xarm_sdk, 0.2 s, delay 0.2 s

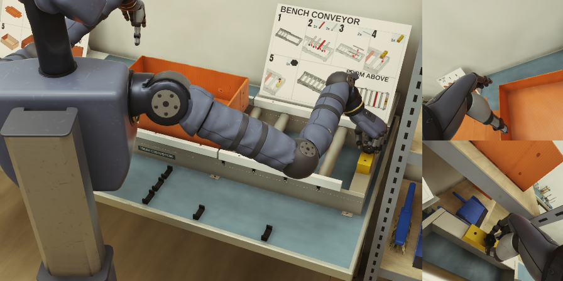R 288 -757 121, 0 0 -100, -38 -92 0, 15, tips 13 27 125, 17 69 126, 7 45 69, -10 42 61, -21 41 56. L 587 -86 334, 0 0 -100, -100 0 0, 96, tips 15 12 123, 21 -106 124, 4 -106 125, -13 -107 122, -28 -104 102. Base. Camera -959 -361 1132, 78 3 -62, 3 -100 -2
right.set_servo_cartesian([288.2, -756.7, 121.3, -179.9, 0.1, -22.6])
right.set_gripper_position(136)
right.move_thumb(12.6, 26.7, 124.7)
right.move_index(16.8, 69.4, 126.2)
right.move_middle(6.5, 44.6, 69.5)
right.move_ring(-9.7, 42.0, 61.2)
right.move_little(-21.4, 41.0, 55.5)
left.set_servo_cartesian([587.0, -85.7, 333.9, 180.0, 0.0, -90.0])
left.set_gripper_position(850)
left.move_thumb(15.0, 12.0, 123.1)
left.move_index(21.1, -105.6, 124.2)
left.move_middle(4.0, -106.2, 125.3)
left.move_ring(-12.6, -106.9, 121.5)
left.move_little(-28.1, -104.4, 102.2)
base.move(0.0, 0.0, 0.0)

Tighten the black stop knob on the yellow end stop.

right.set_servo_cartesian([288.3, -756.1, 121.9, -179.9, 0.1, -22.6])
right.set_gripper_position(206)
right.move_thumb(15.8, 21.2, 123.8)
right.move_index(14.7, 74.8, 125.3)
right.move_middle(6.5, 44.6, 69.1)
right.move_little(-21.1, 41.0, 55.1)
left.set_servo_cartesian([587.2, -85.2, 333.9, 180.0, 0.0, -90.0])
base.move(0.2, 0.0, 0.0)
